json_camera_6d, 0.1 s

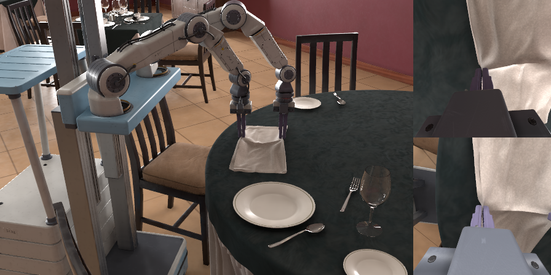R 139 -14 1817, 6 88 48, 98 3 -18, 3. L 296 -9 1786, -1 96 28, -98 -6 17, 2. Camera 839, -4 -90 -44
{"right": {"position": [0.139, -0.014, 1.817], "rotation": [0.176, -0.479, 0.860, 0.982, 0.030, -0.184], "gripper": 0.003}, "left": {"position": [0.296, -0.009, 1.786], "rotation": [-0.179, 0.270, -0.946, -0.984, -0.057, 0.170], "gripper": 0.002}}

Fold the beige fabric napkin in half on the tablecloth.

{"right": {"position": [0.138, -0.023, 1.812], "rotation": [0.167, -0.499, 0.851, 0.984, 0.029, -0.176], "gripper": 0.005}, "left": {"position": [0.296, -0.018, 1.784], "rotation": [-0.175, 0.266, -0.948, -0.985, -0.054, 0.167], "gripper": 0.005}}
